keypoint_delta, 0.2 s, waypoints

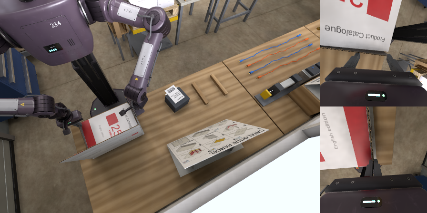R -464 823 250, 0 100 0, -89 0 -46, 2. L -159 815 349, -31 93 21, -51 -35 79, 80. Base. Camera 908, 0 91 41, 100 -1 0

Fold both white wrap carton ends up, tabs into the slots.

R499501499505500503497500499 L500502500499500500501500500 B500500500
